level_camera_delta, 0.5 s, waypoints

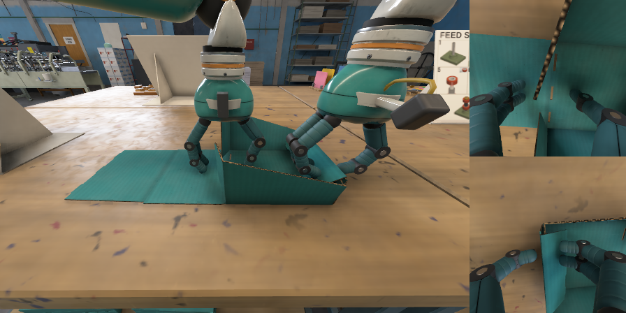R 142 152 195, -7 100 0, -100 -7 0, 30, tips 0 -24 129, 12 24 131, -12 23 131. L -17 169 249, -1 100 0, 100 1 1, 68, tips 0 43 144, 12 -42 145, -12 -43 145. Base. Head 0 32. Camera 1066, 0 53 85, 100 0 0

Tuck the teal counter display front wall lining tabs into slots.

R498508501500500492501t500500500i500500500m500500500 L500509500499500499503t500503500i500496501m500505500 B500500500
